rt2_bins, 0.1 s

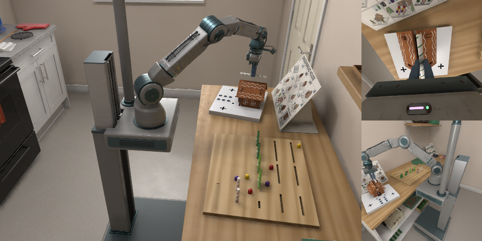R 555 401 212, -1 0 -100, -25 -97 0, 11. Base. Camera 359 -1272 984, -10 83 -55, 99 11 -1

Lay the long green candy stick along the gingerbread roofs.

0 128 131 123 128 128 128 236 128 128 128
